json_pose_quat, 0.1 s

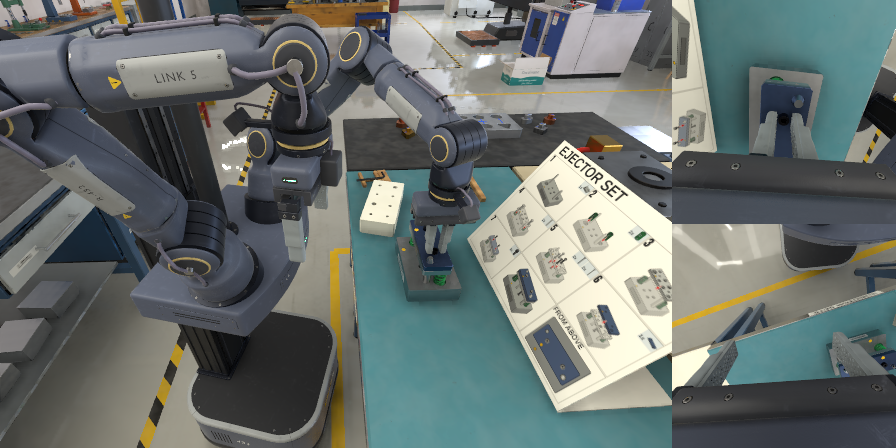R 302 -243 281, 0 0 -100, 0 100 0, 110. L 500 -61 115, 0 1 -100, -97 -26 0, 16. Base. Camera 433 -616 589, -19 76 -62, 97 22 -2
{"right": {"position": [0.302, -0.243, 0.281], "rotation": [0.001, 0.000, -1.000, 0.000], "gripper": 0.110}, "left": {"position": [0.500, -0.061, 0.115], "rotation": [0.002, -0.794, 0.607, 0.004], "gripper": 0.016}, "base": [0.000, 0.000, 0.000]}

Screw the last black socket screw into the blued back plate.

{"right": {"position": [0.302, -0.243, 0.280]}, "left": {"position": [0.500, -0.060, 0.111], "rotation": [0.002, -0.794, 0.608, 0.004], "gripper": 0.000}}
